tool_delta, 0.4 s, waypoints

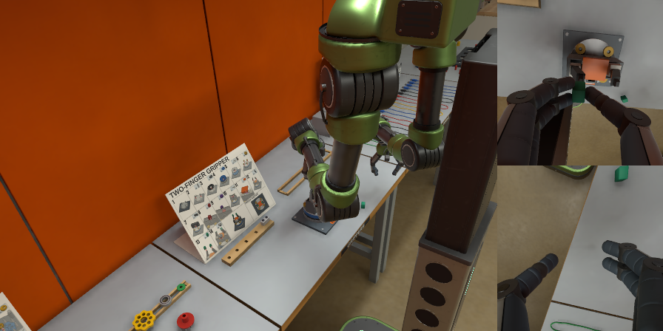R 471 962 1302, 0 100 0, -97 0 25, 54, tips 0 -36 146, 12 35 147, -12 35 147. L 160 862 1177, 0 100 0, 64 1 77, 10, tips 0 13 145, 12 -15 146, -12 -14 147. Base. Camera 1883, -6 56 83, 99 10 0

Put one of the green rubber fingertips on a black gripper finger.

R500500500500500500501t500499500i500500500m500500500 L500502502502496505490t500492497i500506498m500507497 B500500500
